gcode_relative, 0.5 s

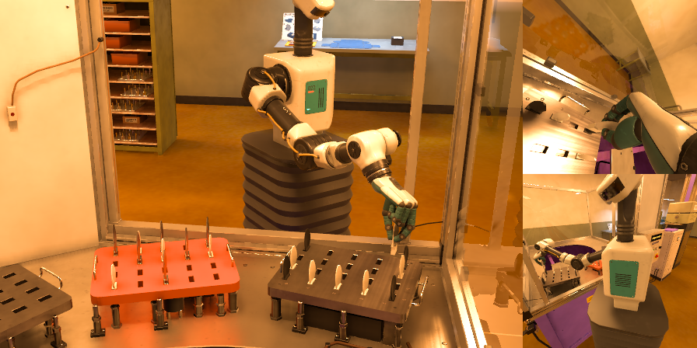R 723 -237 230, 15 -26 -95, 91 42 3, 2, tips 15 36 124, 23 53 126, 6 53 126, -10 42 56, -22 42 51. Base. Camera 1695 -1199 879, -80 49 -35, 52 85 0

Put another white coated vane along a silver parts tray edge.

G91 G1 X2.2 Y3.7 Z-61.1 A0.0 B0.0 C-0.3 S0.0
